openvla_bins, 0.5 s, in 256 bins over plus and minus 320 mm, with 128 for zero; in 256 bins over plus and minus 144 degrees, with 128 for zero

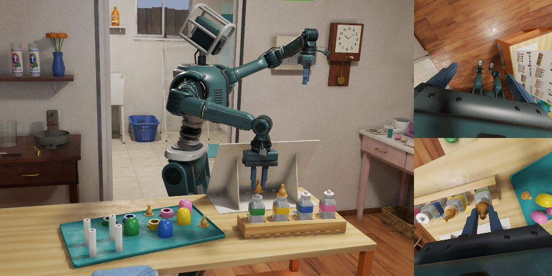R 175 160 1482, -3 97 25, -99 1 -17, 23. L 469 -273 2064, -3 97 25, -29 23 -93, 110. Base. Camera 689, 3 -97 -25

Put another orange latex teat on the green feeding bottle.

127 134 129 128 128 128 37 128 128 128 128 128 128 255 128 128 128
